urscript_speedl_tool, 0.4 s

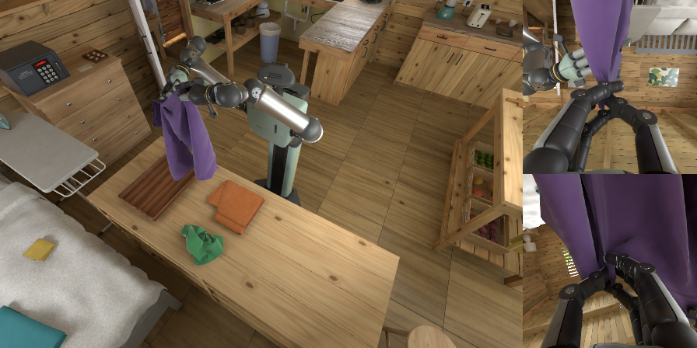R -378 625 838, -33 33 -89, 90 -17 -40, 1, tips 0 -5 143, 23 1 146, 0 13 150, -23 -9 142. L -276 532 770, -80 32 52, -56 -4 -83, 0, tips 0 0 141, 23 10 141, 0 -14 152, -23 10 141. Base. Camera 1312, 2 80 60, 100 -2 0

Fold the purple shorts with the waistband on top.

speedl(in_tool([0.000, 0.000, 0.000, 0.00, 0.00, 0.00]), a=5) # right
rq_move(255) # right
set_thumb([0.000, 0.000, 0.000]) # right
set_index([0.000, 0.000, 0.000]) # right
set_middle([0.000, 0.000, 0.000]) # right
set_ring([0.000, 0.000, 0.000]) # right
speedl(in_tool([0.000, 0.000, 0.000, 0.00, 0.00, 0.00]), a=5) # left
rq_move(255) # left
set_thumb([0.000, 0.000, 0.000]) # left
set_index([0.000, 0.000, 0.000]) # left
set_middle([0.000, 0.000, 0.000]) # left
set_ring([0.000, 0.000, 0.000]) # left
set_base([0.000, 0.000, 0.000])
